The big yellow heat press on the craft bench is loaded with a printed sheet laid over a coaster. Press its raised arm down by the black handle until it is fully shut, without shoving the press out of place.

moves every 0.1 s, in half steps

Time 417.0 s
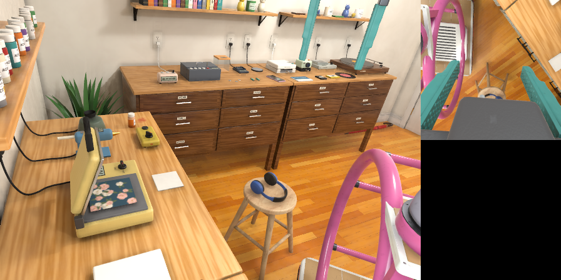C529 R553529377500600500407500536080e648456358

R502498501
hold
R500498500500502500500
R499500502500504500500
R495500502497506501500
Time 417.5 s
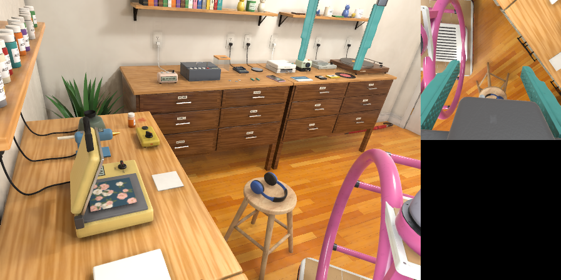C529 R553529377500600500408500538080e648456358

R491502505497508501500
R488502506497512501500
R484504506496514500500
R482506505496516500500
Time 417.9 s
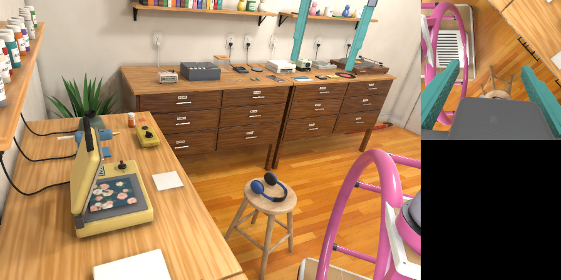C529 R550530378500600498411501545080e645455359

R479508506496518500500
R479506507496520500500
R476506508493522501500
R473508509493524501500
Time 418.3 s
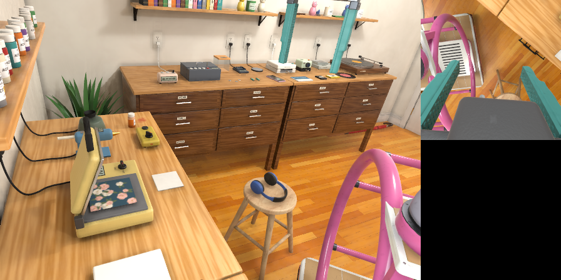C529 R544532380499600493419503559080e639455360

R473508509493524501500
R471506508494526499497
R469506509493528501500
R464510509491530500496
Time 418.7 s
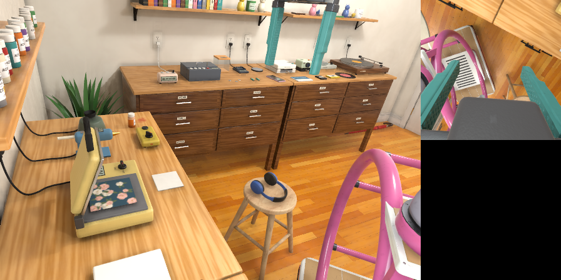C529 R537534381498599488432507573077e632455361

R463510511491530500500
R462510510491532500500
R462512510493532501500
R459512511493534501500
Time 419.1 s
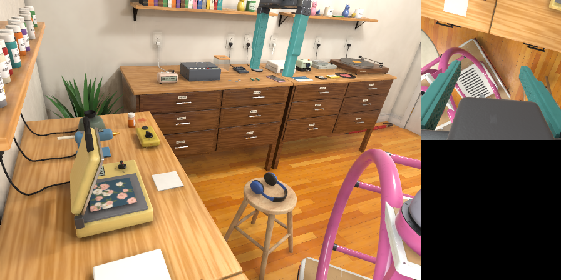C529 R529537384495598483450512586076e624455363

R459512511490534502500
R459512511490536502497
R459510511490536502500
R457512510491536500500
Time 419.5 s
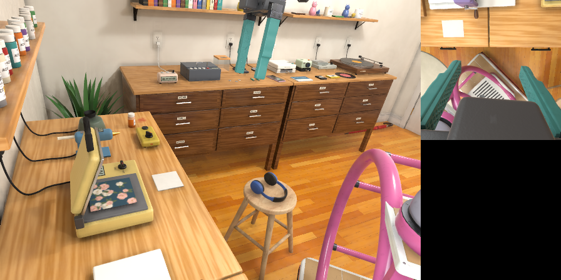C529 R520540386490597479473518595076e616456365

R455514511489536499500
R455516510488536501500
R456514512490536502500
R455510514490536502500
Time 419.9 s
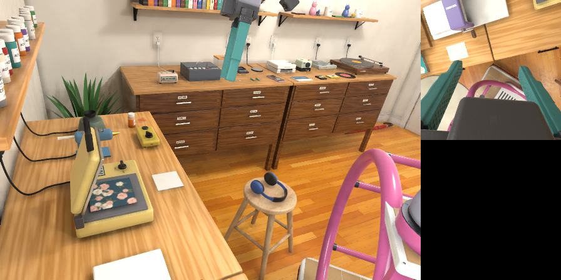C529 R510543388484595475498525597073e608458367

R455512516491536500500
R455514516491538500497
R456512512490536502500
R458512513490536502500
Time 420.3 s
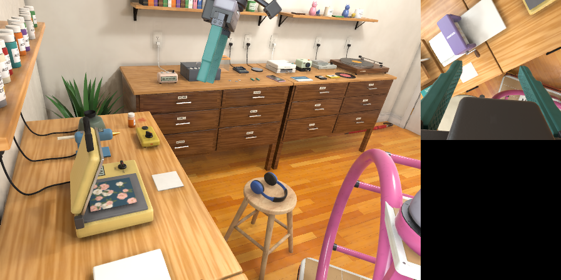C529 R500546391477594473523532592073e601460369

R458512513490536502500e472510513
R455510514491534500500
R457508515491534500500
R459510511491534500500
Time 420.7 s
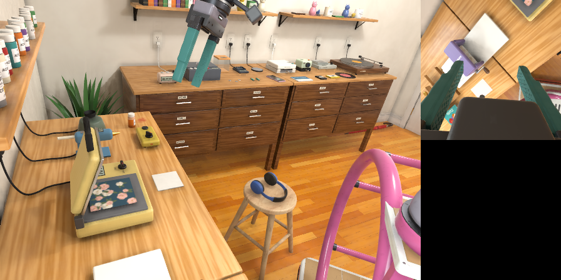C529 R490549394471592474545537581070e595462371

R461510512492532503500
R461510512493530501497
R465508512493530501497
R468508511493530501500
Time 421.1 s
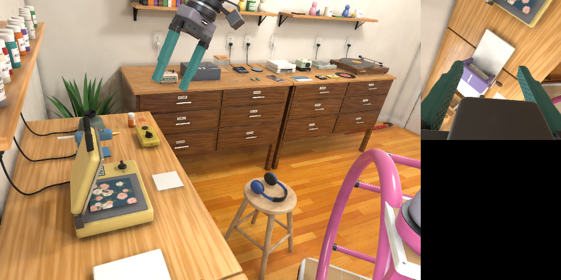C529 R482552396465591476561541567070e589465371

R472508513493528501500
R469508509493524501500
R471508510493524501500
R473506509493522501500
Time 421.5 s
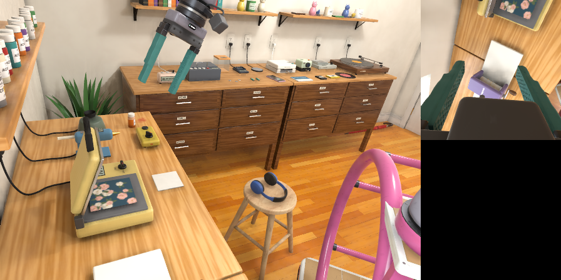C529 R476554398461589478572545553067e585467371

R476504508496520500500
R479504507496518500500
R481504507496516500500
R485504508497516501500
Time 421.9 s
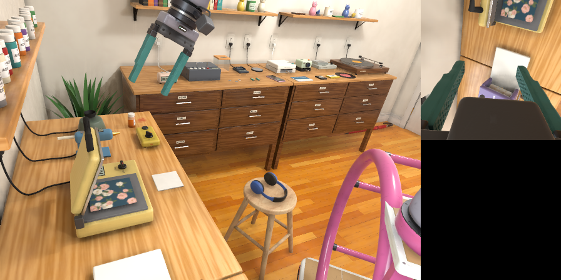C529 R471555400459589480578546542067e581469371

R487502505497512501500
R491500505497510501500
R496500505497508501500
R499498502
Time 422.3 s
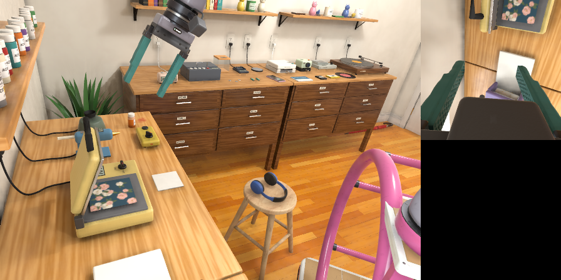C529 R469556400457588481581547536067e579470371

R501498503
hold
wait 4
R504494500
R506494501
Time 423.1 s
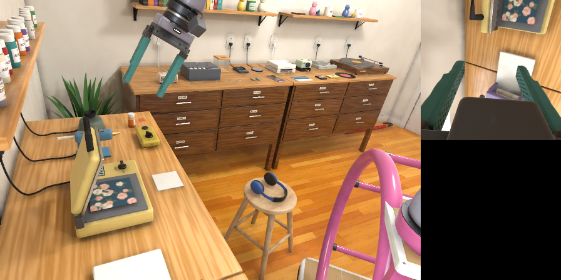C529 R468556400457588481581547536067e579470371

hold
hold
hold
R499498502
R493502505500502500497
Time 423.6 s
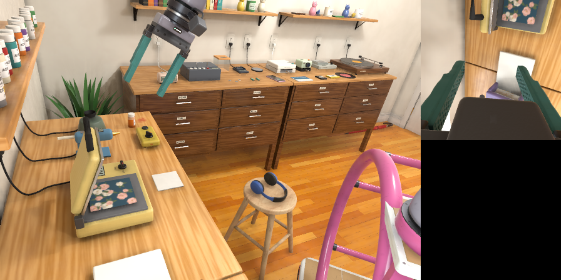C529 R469556401457588481581547536067e579470371

R481506511
R472512516
R464516518501500498500
R459518520
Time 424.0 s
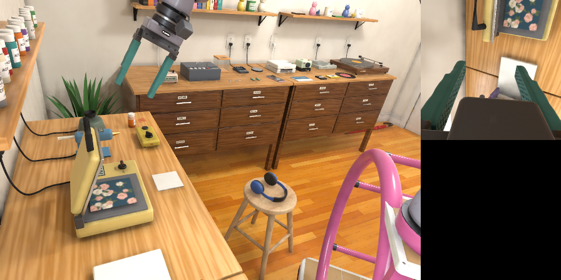C529 R463558403458589482582546535064e573474372

R455522520501500498494
R454526522501500498491
R452526521
R454526522501500498496
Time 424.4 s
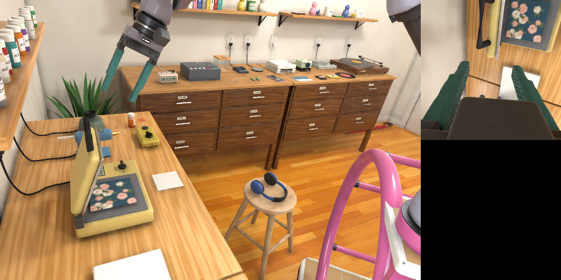C529 R451564408459590482582544536051e563482375

R456528518
R459530516501500498497
R464528514
R468526511503500499497
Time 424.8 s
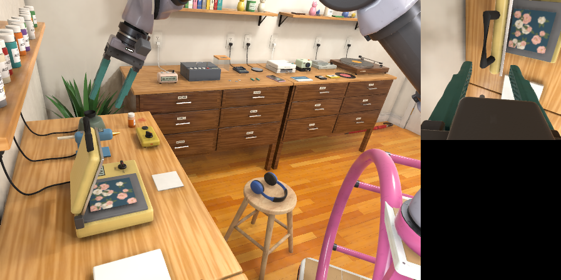C529 R443571411461590483583543536045e554492379

R474524507
R478522505501500498497
R484520506
R488516503
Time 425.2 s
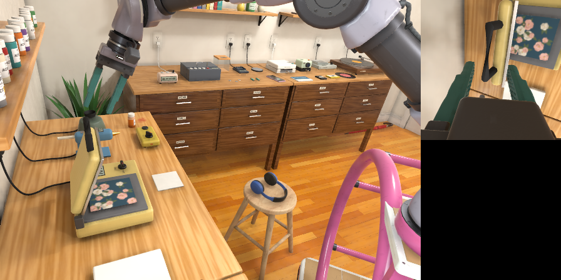C529 R438576412462591483584541536042e548498380

R494514499
R496508498501500498500
R498506499
R500502500500500500497
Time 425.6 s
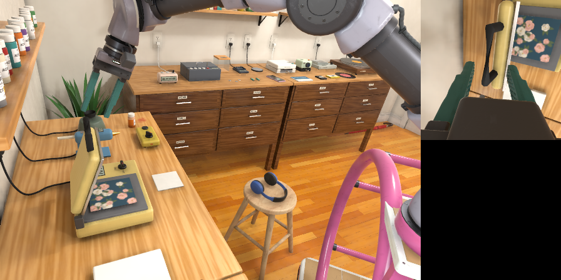C529 R437579412463592484584540536042e546501380

R502500501502500501497
hold
R503498499500500500500
hold
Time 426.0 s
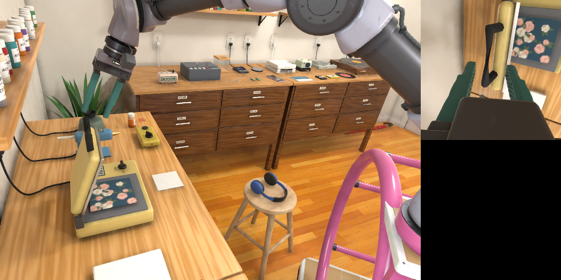C529 R437579412463591484584540536039e546501380

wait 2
R502498501
R500500500
R498506499
R497510496
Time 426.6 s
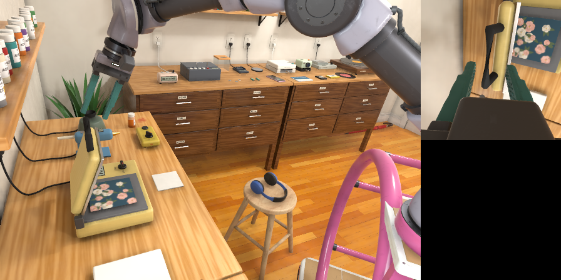C529 R436580412463592484584540536039e546502380

R495514496
R493516497500500500497
R493520497
R493520497
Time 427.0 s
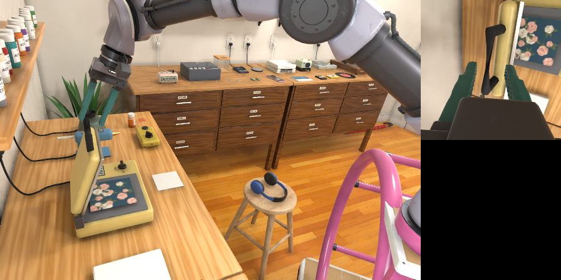C529 R434584411463592484584540536036e544504380

R493518497
R493518497
R495518497
R495514497
